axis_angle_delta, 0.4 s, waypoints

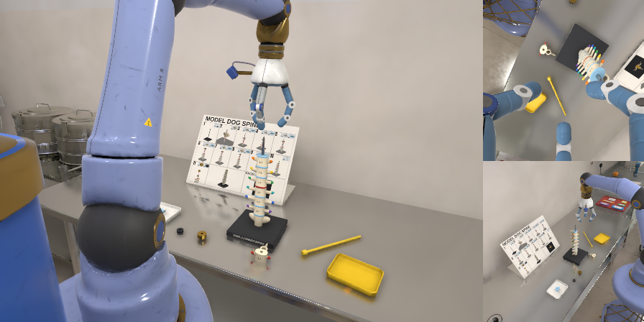R 456 -185 364, 0 0 -100, 95 -32 0, 56, tips 0 -36 147, 32 18 146, -31 18 147. Base. Camera -270 -190 525, 93 8 -35, 10 -99 4

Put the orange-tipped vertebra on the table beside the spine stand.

position: 5.7 0.5 -2.7; rotation: 0.23 -0.56 0.79 0.1; gripper: 5.6; thumb: 0.0 0.1 0.0; index: 0.0 0.0 0.0; middle: 0.0 0.0 0.0
base: 0.0 0.0 0.0
